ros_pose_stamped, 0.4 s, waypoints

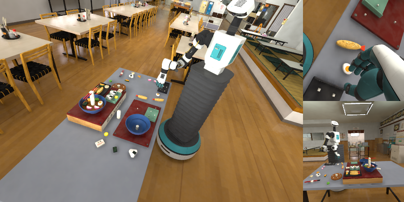R 264 -287 871, -35 -15 -92, 84 38 -38, 25, tips 15 27 125, 21 66 125, 4 67 125, -12 68 122, -28 70 109. Base. Camera 1222 339 1602, -62 -46 -64, -70 70 17
pose: {position: {x: 0.2644, y: -0.2871, z: 0.8714}, orientation: {x: -0.534, y: -0.823, z: 0.161, w: 0.109}}
gripper: {position: 0.0250}
thumb: {thumb_x: 0.0150, thumb_y: 0.0266, thumb_z: 0.1246}
index: {index_x: 0.0209, index_y: 0.0664, index_z: 0.1252}
middle: {middle_x: 0.0040, middle_y: 0.0669, middle_z: 0.1250}
ring: {ring_x: -0.0123, ring_y: 0.0677, ring_z: 0.1217}
little: {little_x: -0.0278, little_y: 0.0695, little_z: 0.1091}
base: {forward: 0.0000, left: 0.0000, turn_left: 0.000}

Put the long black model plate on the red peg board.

pose: {position: {x: 0.2247, y: -0.2944, z: 0.8046}, orientation: {x: -0.455, y: -0.870, z: 0.170, w: 0.089}}
thumb: {thumb_x: 0.0151, thumb_y: 0.0264, thumb_z: 0.1239}
index: {index_x: 0.0214, index_y: 0.0663, index_z: 0.1251}
middle: {middle_x: 0.0040, middle_y: 0.0668, middle_z: 0.1248}
ring: {ring_x: -0.0124, ring_y: 0.0674, ring_z: 0.1217}
little: {little_x: -0.0277, little_y: 0.0697, little_z: 0.1091}
base: {forward: 0.0001, left: 0.0001, turn_left: 0.000}
